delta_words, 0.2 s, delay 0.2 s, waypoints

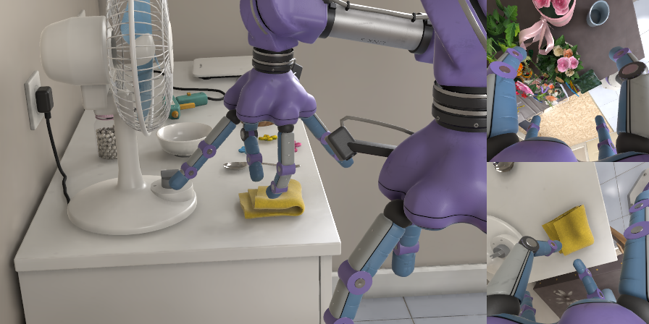R 14 492 1158, -9 100 3, 38 6 -92, 40, tips 0 -30 179, 142 0 161, 0 30 179, -144 0 159. L 166 386 587, 0 100 0, -24 0 97, 195, tips 0 110 179, 110 0 179, 0 -110 179, -110 0 179. Camera 1376, -1 37 93, 100 4 0

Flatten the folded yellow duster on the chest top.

R near 4 cw 16 tipleft 1 open 1t500500500i503500497m500500500r497500498 L right 0
